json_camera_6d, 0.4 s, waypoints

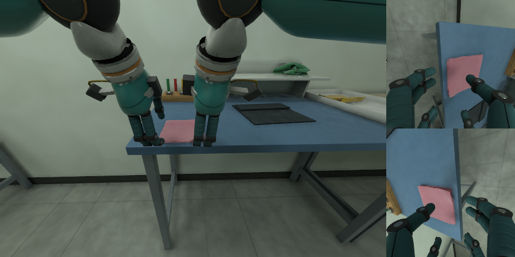R 20 -5 312, -7 54 84, -3 84 -55, 58, tips 0 -39 146, 12 37 147, -12 37 147. L -86 -5 316, 11 55 83, 3 -84 55, 57, tips 0 38 146, 12 -36 147, -12 -36 147. Base. Head 0 28. Camera 1063, 0 -88 -48
{"right": {"position": [0.020, -0.005, 0.312], "rotation": [0.997, 0.064, 0.047, -0.028, 0.837, -0.546], "gripper": 0.058, "thumb": [0.000, -0.039, 0.146], "index": [0.012, 0.037, 0.147], "middle": [-0.012, 0.037, 0.147]}, "left": {"position": [-0.086, -0.005, 0.316], "rotation": [-0.994, 0.035, 0.103, 0.027, -0.837, 0.546], "gripper": 0.057, "thumb": [0.000, 0.038, 0.146], "index": [0.012, -0.036, 0.147], "middle": [-0.012, -0.036, 0.147]}, "base": [0.000, 0.000, 0.000], "head": [0.000, 0.497]}

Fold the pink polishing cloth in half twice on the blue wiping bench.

{"right": {"position": [0.016, 0.021, 0.313], "rotation": [0.997, 0.049, 0.066, -0.021, 0.928, -0.373], "gripper": 0.070, "thumb": [0.000, -0.044, 0.145], "index": [0.012, 0.043, 0.146], "middle": [-0.012, 0.043, 0.146]}, "left": {"position": [-0.081, 0.021, 0.317], "rotation": [-0.992, 0.023, 0.123, 0.025, -0.927, 0.373], "gripper": 0.070, "thumb": [0.000, 0.045, 0.146], "index": [0.012, -0.043, 0.147], "middle": [-0.012, -0.043, 0.147]}, "base": [0.000, 0.000, 0.000], "head": [0.000, 0.497]}
